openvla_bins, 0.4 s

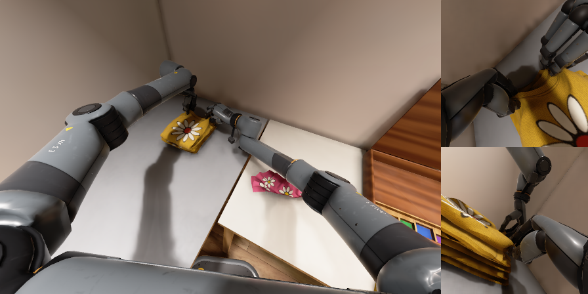R -52 -135 779, -55 9 83, -54 -79 -28, 1, tips 17 39 123, 24 56 125, 6 57 125, -13 51 121. L -156 -174 810, -18 77 61, -42 50 -75, 1, tips 18 -40 122, 24 -57 124, 6 -57 124, -13 -54 121. Base. Camera 1372, 0 -63 -78

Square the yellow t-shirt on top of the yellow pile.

129 124 131 128 128 128 0 128 128 128 128 128 128 128 128 128 128 128 128 127 124 131 134 130 126 0 128 128 128 128 128 128 128 128 128 128 129 128 128 128 128
